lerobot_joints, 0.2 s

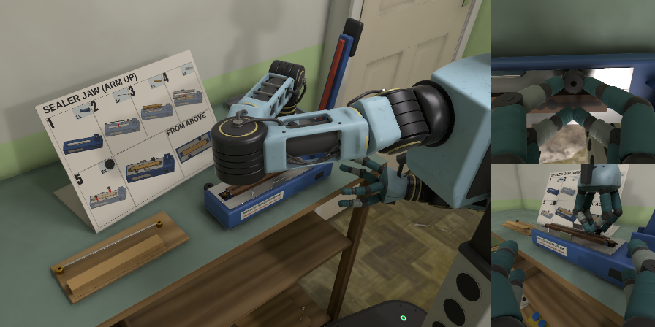R joints -29 11 -65 118 -68 -8 135, 206 195 92, 56 83 -2, 83 -56 1, 112, tips 19 -66 131, 19 66 131, -19 66 131, -19 -66 131. L joints 38 85 -44 134 -97 88 -30, 342 305 86, 0 0 -100, 22 -98 0, 18, tips 18 17 130, 19 -17 130, -19 -6 127, -19 6 127. Torso joints 653. Base. Camera -430 750 757, 71 -33 -62, -39 -92 4
{"right_j1.pos": -28.8, "right_j2.pos": 11.0, "right_j3.pos": -65.5, "right_j4.pos": 117.6, "right_j5.pos": -67.5, "right_j6.pos": -8.2, "right_j7.pos": 135.3, "right_grip.pos": 100, "right_thumb_x.pos": 18.6, "right_thumb_y.pos": -65.9, "right_thumb_z.pos": 131.1, "right_index_x.pos": 18.6, "right_index_y.pos": 65.7, "right_index_z.pos": 131.2, "right_middle_x.pos": -18.6, "right_middle_y.pos": 65.7, "right_middle_z.pos": 131.2, "right_ring_x.pos": -18.6, "right_ring_y.pos": -65.8, "right_ring_z.pos": 131.2, "left_j1.pos": 37.8, "left_j2.pos": 84.8, "left_j3.pos": -44.0, "left_j4.pos": 133.6, "left_j5.pos": -97.2, "left_j6.pos": 88.4, "left_j7.pos": -30.1, "left_grip.pos": 16, "left_thumb_x.pos": 18.2, "left_thumb_y.pos": 17.3, "left_thumb_z.pos": 129.9, "left_index_x.pos": 18.6, "left_index_y.pos": -16.9, "left_index_z.pos": 130.5, "left_middle_x.pos": -18.6, "left_middle_y.pos": -5.5, "left_middle_z.pos": 126.8, "left_ring_x.pos": -18.6, "left_ring_y.pos": 5.7, "left_ring_z.pos": 126.6, "t1.pos": 653.4, "forward.pos": 0.0, "left.pos": 0.0, "turn_left.pos": 0.0}

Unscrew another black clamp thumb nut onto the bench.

{"right_j1.pos": -28.8, "right_j2.pos": 10.9, "right_j3.pos": -65.5, "right_j4.pos": 117.4, "right_j5.pos": -67.6, "right_j6.pos": -8.2, "right_j7.pos": 135.3, "right_grip.pos": 100, "right_thumb_x.pos": 18.6, "right_thumb_y.pos": -65.8, "right_thumb_z.pos": 131.2, "right_index_x.pos": 18.6, "right_index_y.pos": 65.7, "right_index_z.pos": 131.2, "right_middle_x.pos": -18.6, "right_middle_y.pos": 65.7, "right_middle_z.pos": 131.2, "right_ring_x.pos": -18.6, "right_ring_y.pos": -65.7, "right_ring_z.pos": 131.2, "left_j1.pos": 38.1, "left_j2.pos": 82.8, "left_j3.pos": -44.1, "left_j4.pos": 133.3, "left_j5.pos": -98.1, "left_j6.pos": 89.6, "left_j7.pos": -7.7, "left_grip.pos": 3, "left_thumb_x.pos": 18.3, "left_thumb_y.pos": 2.4, "left_thumb_z.pos": 124.0, "left_index_x.pos": 18.6, "left_index_y.pos": 7.3, "left_index_z.pos": 119.5, "left_middle_x.pos": -18.6, "left_middle_y.pos": 5.5, "left_middle_z.pos": 120.6, "left_ring_x.pos": -18.6, "left_ring_y.pos": -5.8, "left_ring_z.pos": 120.8, "t1.pos": 653.7, "forward.pos": -0.1, "left.pos": 0.1, "turn_left.pos": 0.0}
